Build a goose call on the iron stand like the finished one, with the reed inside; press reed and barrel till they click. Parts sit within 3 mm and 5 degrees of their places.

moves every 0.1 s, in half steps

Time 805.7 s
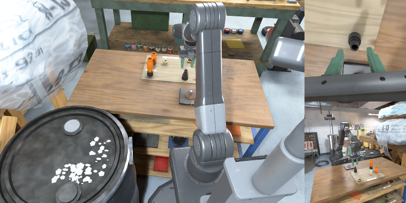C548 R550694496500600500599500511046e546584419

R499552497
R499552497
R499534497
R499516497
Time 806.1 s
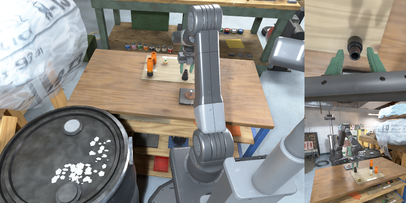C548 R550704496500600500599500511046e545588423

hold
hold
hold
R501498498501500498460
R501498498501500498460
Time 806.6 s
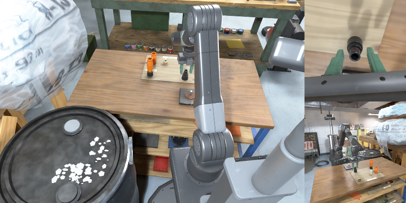C548 R550705496500600500599500511043e545588424

R499498497500500500460
R501498498500500500468
hold
hold
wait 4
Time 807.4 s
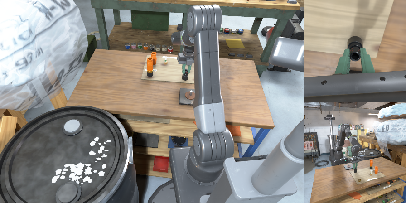C548 R550705496501600500599499511020e545588424

R499476497
R499454493
R500440476
R504438458
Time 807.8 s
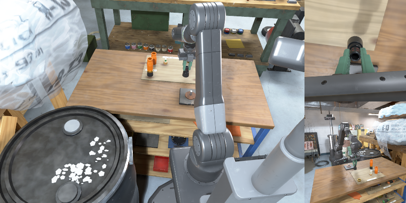C548 R550695493500600500599499511020e545584419

R506448435
R508466417
R509484409
R510494408
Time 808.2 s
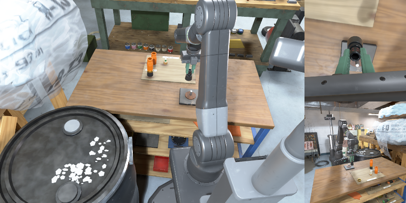C548 R551689478500600501599499511020e547574404

R512498408
R511500415
R507502433
R504502453
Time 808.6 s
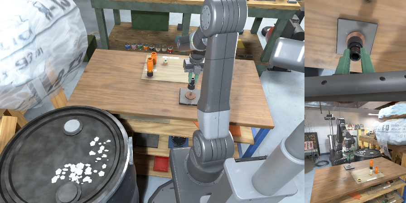C548 R553690459500600500599499511020e549568392

R503502475
hold
hold
hold
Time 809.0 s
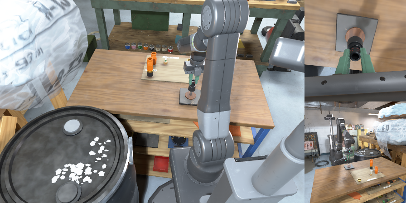C548 R554690457501600500599499511020e549567390

R502506501
R502514501
R502518501
R500518500
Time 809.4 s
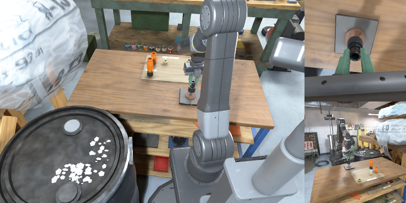C548 R554693457501600500599499511020e549568392

R498520499
R498522499502500501500
R501524498
R501524498
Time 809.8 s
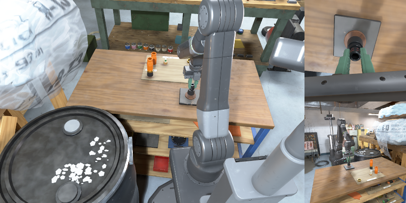C548 R554698457500600501599500511020e548570396

R501520498
R501516498
hold
hold
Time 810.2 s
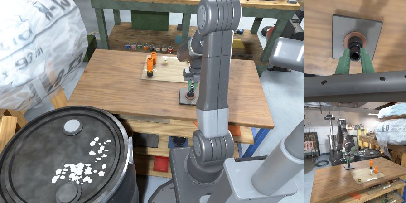C548 R554701457500600501599500511020e548571398

hold
R501500498500500500537
hold
hold
hold
